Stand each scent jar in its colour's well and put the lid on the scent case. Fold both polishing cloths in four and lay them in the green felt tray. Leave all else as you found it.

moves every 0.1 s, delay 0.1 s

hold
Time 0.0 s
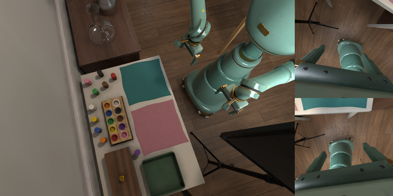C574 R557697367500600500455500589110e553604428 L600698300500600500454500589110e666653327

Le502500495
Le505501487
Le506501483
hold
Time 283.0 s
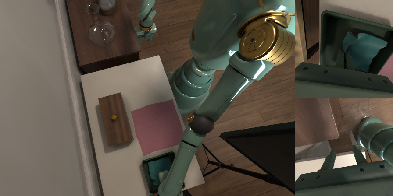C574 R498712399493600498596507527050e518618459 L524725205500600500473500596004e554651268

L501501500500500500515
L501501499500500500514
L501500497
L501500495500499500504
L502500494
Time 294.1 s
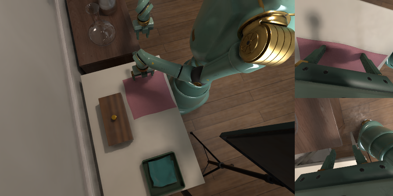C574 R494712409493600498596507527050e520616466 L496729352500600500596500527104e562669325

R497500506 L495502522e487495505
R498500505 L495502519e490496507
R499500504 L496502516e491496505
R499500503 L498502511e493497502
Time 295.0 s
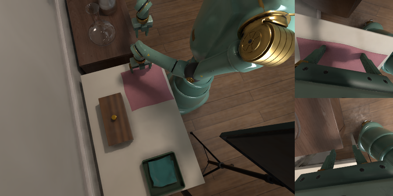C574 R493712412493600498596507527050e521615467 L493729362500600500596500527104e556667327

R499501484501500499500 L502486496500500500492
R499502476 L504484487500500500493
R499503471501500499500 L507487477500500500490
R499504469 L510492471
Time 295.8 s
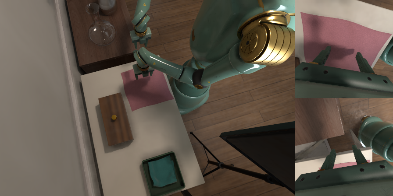C574 R492715390497600499596503527050e516621446 L499722344500600500596500527066e568672318

R500506469 L511498466500500500490
R500505469500500499500 L511498465
R500506469 L511498466499500499494
R500507470500500499500 L511501467
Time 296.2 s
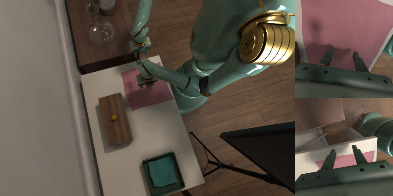C574 R492717377499600500596501527050e516625432 L504721329500600500596500527050e574673310

R500509472 L511504468
R501512476 L509507470500500500500
R502514480 L508509475
R501512486 L506508481
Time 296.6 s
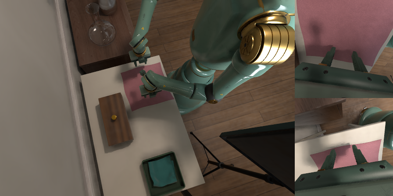C574 R492722365501600500596499527050e521630419 L508724315500600500596500527050e579672301

R501509490 L504506487
R501505495 L502503493
hold
hold
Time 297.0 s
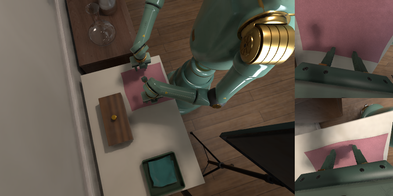C574 R493726361500600500596500527050e523632415 L509726310500600500596500527050e581672298

hold
R499503500 L501504500
R499506500 L501507500
R500507500 L501507500
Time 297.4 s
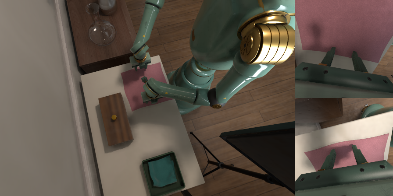C574 R492727361500600500596500527050e524633414 L510727311500600500596500527050e581672298

R500505500 L500506501
R501504500 L500505501
R501503500 L500503500
hold
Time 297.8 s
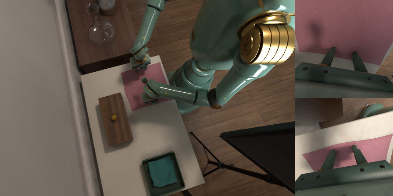C574 R492729361500600500596500527050e525634413 L509730311500600500596500527050e580672297

hold
R501502500500500500494 L500501500500500500493
hold
hold
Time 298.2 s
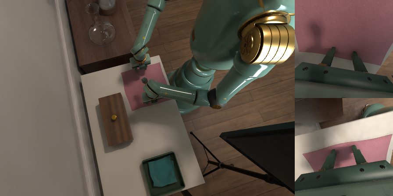C574 R492729361500600500596500527044e524634413 L509730311500600500596500527043e580672297

hold
R500502500500500499493 L501501500500500500494
hold
hold
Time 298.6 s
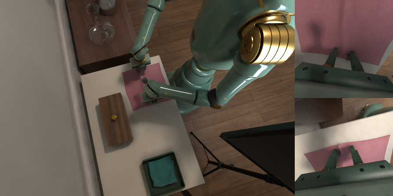C574 R492729361500600500596499527037e525635413 L510729311500600500596500527037e581672297

hold
R501502500500500500495 L500501500500500500494
hold
hold
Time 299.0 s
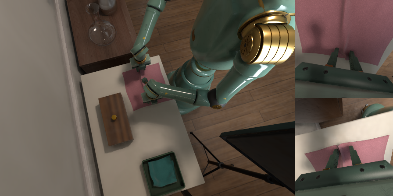C574 R492729361500600500596500527032e525634413 L510730311500600500596500527031e581672297

hold
R500502501500500500493 L501501500500500500494
hold
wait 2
R500502501500500500494 L500501500500500500494
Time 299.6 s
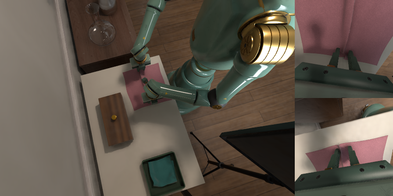C574 R492729361500600500596500528025e525634413 L510729311500600500596500528025e581672297

hold
hold
hold
R501502501500500499494 L501501500500500500494
hold
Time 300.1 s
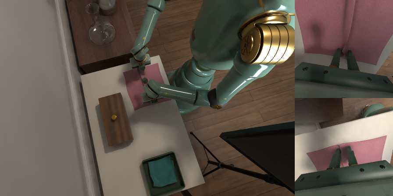C574 R492729361500600500596500528014e525634413 L510729311500600500596500528014e581672297

hold
hold
R500502501500501500494 L500501500500500499495
hold
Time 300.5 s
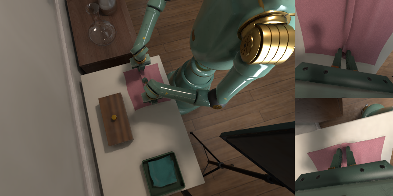C574 R492729361500600500596500527007e525635413 L510729311500600500596500528009e581672297

R500502501500500500500
hold
R500502501500500500495 L500501500500500500495
hold
hold
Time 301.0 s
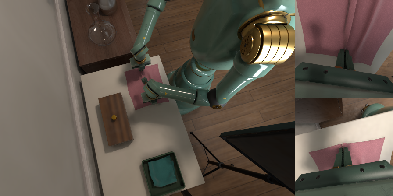C574 R492729361500600500596500527002e525635413 L510730311500600500596500528003e580672298

L501501499
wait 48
R500497501 L501496499499501501500
R500492501500500501500 L500490499
R500485501499500502500 L500484500499500502500
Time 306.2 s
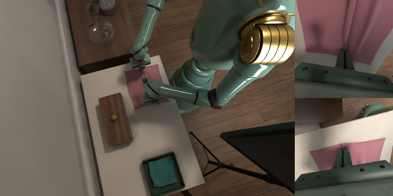C574 R492727361500600500596500527002e523633414 L510728310499600500596501527003e581672297

R501480500499500503500 L499480501499500503500
R499478499499500503500 L499478501499500503500
R498478499499500503500 L498478499499500504500
R498478499499500503500 L497478499499500504500
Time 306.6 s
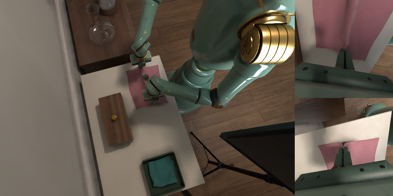C574 R492718361495600498596506528002e519627420 L509718311494600498596507527003e583672298

R497479499500500503500 L497478499499500504500
R497479499499500502500 L497479500499500504500
R497479499499500503500 L497479499499500504500
R496479499499500503500 L496479499499500504500
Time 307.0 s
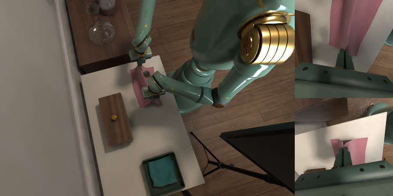C574 R491709361490599497596510527002e515620423 L507709310487599497595513527003e583672299

R495479499499500503500 L495480499499500504500
R493481498 L493481498498500504500
R491482497500500502500 L490482497498500504500
R488483496500500502500 L487483496499500504500
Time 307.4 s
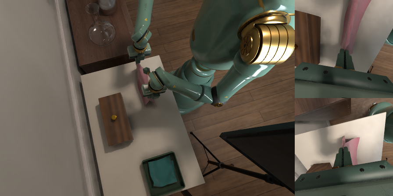C574 R487700360486599496595514527002e513614424 L504700309481598495594519526003e581672300

R486485496500500502500 L486485496499500504500
R484486496 L485486496499500503500
R484488495499500502500 L484488495499500503500
R482491495 L482491495499500503500
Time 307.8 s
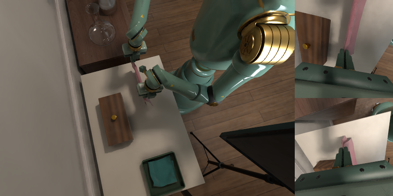C574 R481694358484599496595516527002e513611422 L497694307476597494593524526003e575672301

R481494495 L481494495
R482497495 L482497495
R484499495 L483499495
R487500496 L487499496
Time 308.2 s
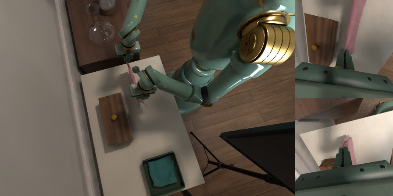C574 R473693355484599495595517527002e514612417 L489693305475597493593526526003e568670299

R491500498 L491499497
R496499499
L499499500
hold
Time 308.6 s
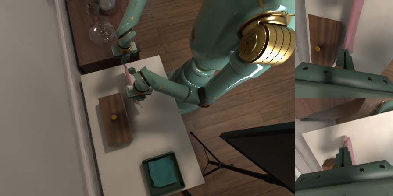C574 R471693355484599495595517527002e515612415 L487693304475597493593526526003e566670299

R500500500
hold
hold
hold
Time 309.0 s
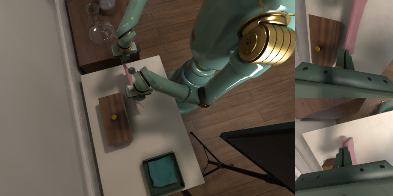C574 R470693355484599495595517527002e515613415 L487693304475597493593526526003e566670299

hold
hold
hold
hold
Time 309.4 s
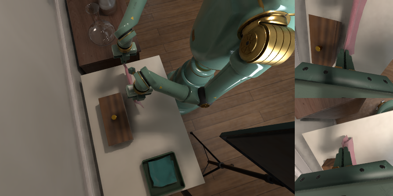C574 R470693355484599495595517527002e515613415 L487693304475597493593526526003e566670299

hold
hold
hold
hold
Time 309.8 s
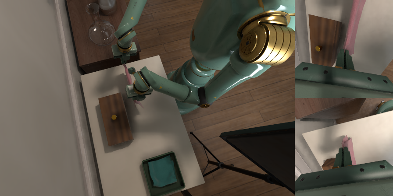C574 R470693355484599495595517527002e515613415 L487693304475597493593526526003e566670299

hold
hold
hold
hold
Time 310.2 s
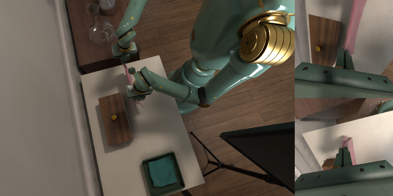C574 R470693355484599495595517527002e515613415 L487693304475597493593526526003e566670299

hold
hold
R503504501 L503504501
R507508502 L506509502500500499500
R510512503 L510513503
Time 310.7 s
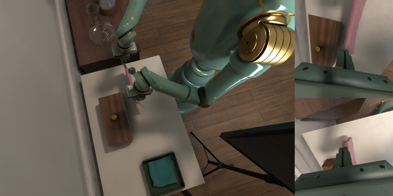C574 R471694355484599495595517527002e515613416 L487694305475597493593526526003e567670298

R513514504 L513514503500500499500
R516513504 L515513504501500499500
R518511505 L516511505501500499500
R519509506 L519510506
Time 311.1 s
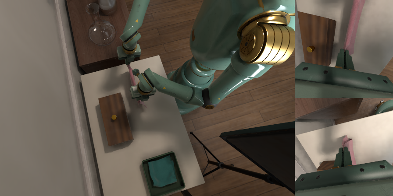C574 R477700357483598495595517527002e515616419 L493700306477597494594524526003e574671297

R520508506 L520509506500500499500
R520507506 L520507505500500498500
R520506505 L520506505
R520506506e500505510 L520506506
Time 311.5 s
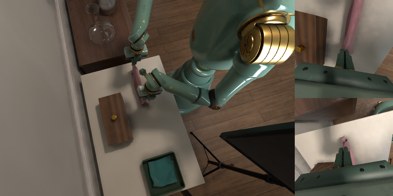C574 R485703359483598495595517527002e514616424 L502704308479598494594522526003e582672297

R521506506 L520507506501500499500
R520508506 L520508506
R518509504 L517509505500500498500
R510506502 L510506502
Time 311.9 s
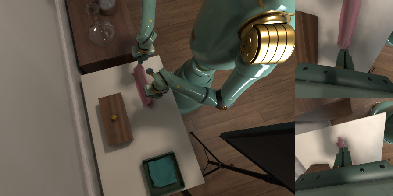C574 R494707362483598495595517527002e514619427 L510707311480598495594521526003e589671296

R503502501
L501500500
hold
hold
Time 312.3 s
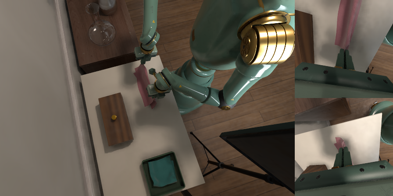C574 R496708362483599496595517527002e515619427 L512708311481598494594520526003e590671296

R505501502 L505502502
R509504503 L509504503e510499502
R514507504 L514507504e515499501
R517509505 L517509505
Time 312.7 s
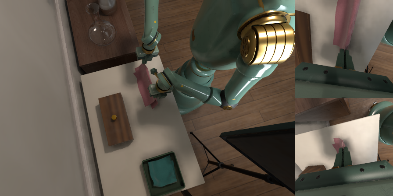C574 R499709363483598496595517527002e515620428 L515710312481598494594520527003e594671296

R518511505500500499500 L518511505501500499500
R516513504 L516512504501500498500
R515514504500500499500 L515514504500500498500
R514515504 L514516504500500498500
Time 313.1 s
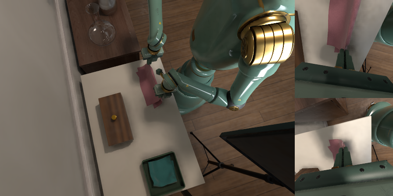C574 R506715365484599496595516527002e516624430 L522716314483598495595517527003e600669295

R514516504500500499500 L514517504501500498500
R513516504501500499500 L513516504501500498500
R511515503501500499500 L511515503
R509513502500500499500 L509513502
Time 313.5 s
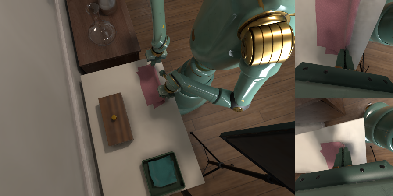C574 R511722367486599497595515527002e518628429 L528723316486599496595515527003e604668294

R507510502 L507511502500500499500
R505507502 L505507502
R503504501 L503503501
L501501500
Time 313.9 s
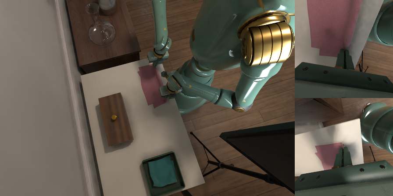C574 R514726367486599496595514527002e519631429 L530726317487599496595514527003e605668293

L500500500
hold
R500498500 L500499500
R499494500 L499495500
R498490501 L498490501500500501500
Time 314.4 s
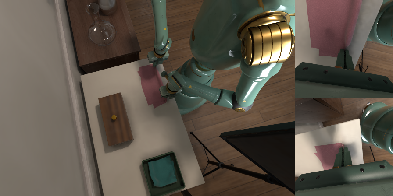C574 R514725367486599496595514527002e519630430 L530726317487599496595514527003e605668293

R497485501500500501500 L498484501500500502500
R497481501500500502500 L497480501500500502500
R496479502 L497478502499500502500
R496479502500500501500 L496478502499500502500
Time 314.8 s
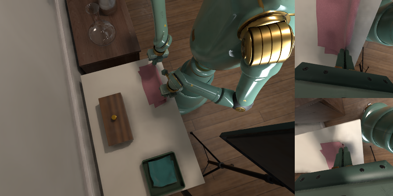C574 R512718368484599496595516527002e516625432 L529719317484599496595516527003e605668295

R496479502 L496479503499500502500
R496479503 L496479503499500502500
R496479503 L496479503499500502500
R496479503 L496480503499500503500
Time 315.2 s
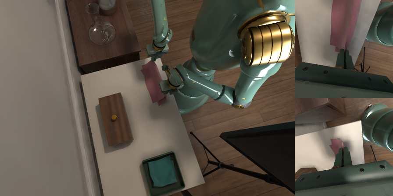C574 R511709369484599496595517527002e514618434 L527709318481598495594520527003e605669299

R495479503 L495480503499500503500
R494479503 L495480504499500503500
R494481503 L495481503499500503500
R495484503 L495484503499500503500
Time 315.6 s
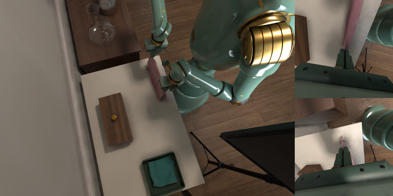C574 R508700370484599496595517528002e512612437 L525701320476597493593524526003e603670303

R496487502 L496488502
R498491502 L498491502500500501500
R499495501 L499495501500500501500
hold
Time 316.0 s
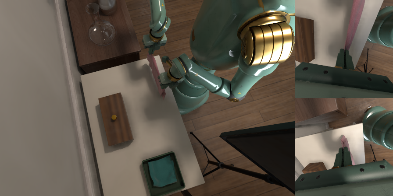C574 R507695371484599496595517527002e512609438 L523696320474596493593527526003e602671306

hold
hold
hold
hold
